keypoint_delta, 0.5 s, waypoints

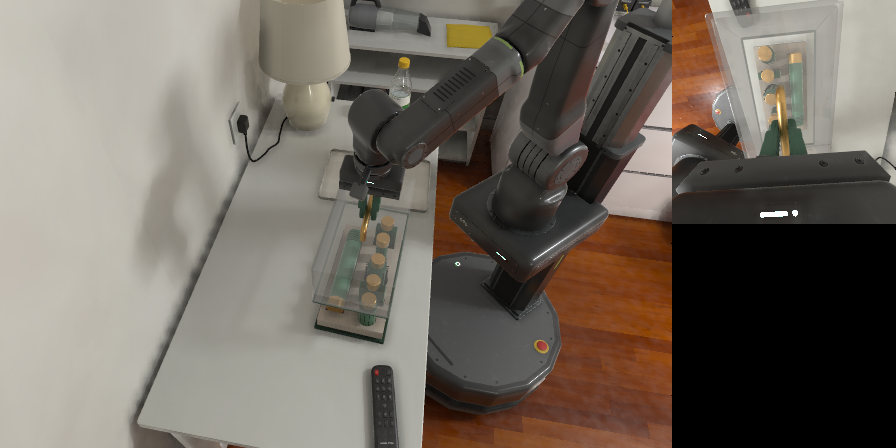R 68 687 597, 0 100 0, -97 0 24, 11. Base. Camera 945, 0 77 64, 100 -1 0

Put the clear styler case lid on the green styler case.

R500547499489500504510500498 B500500500
